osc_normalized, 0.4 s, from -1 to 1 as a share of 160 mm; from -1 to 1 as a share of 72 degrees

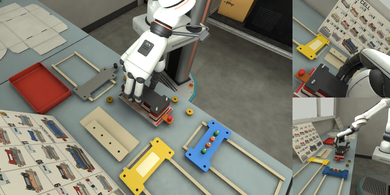R 438 453 85, 2 1 -100, 96 29 2, 49, tips 21 31 177, 33 101 178, 9 101 178, -14 60 81, -31 59 73. Base. Camera 632 753 561, -32 -48 -82, -85 53 2

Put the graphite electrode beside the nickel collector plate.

[0.015, -0.024, 0.197, 0.000, -0.001, -0.017, 0.50, 0.000, 0.000, 0.000, 0.000, 0.000, 0.000, 0.000, 0.000, 0.000, -0.001, 0.008, -0.007, -0.004, 0.007, -0.005, 0.000, 0.000, 0.000]
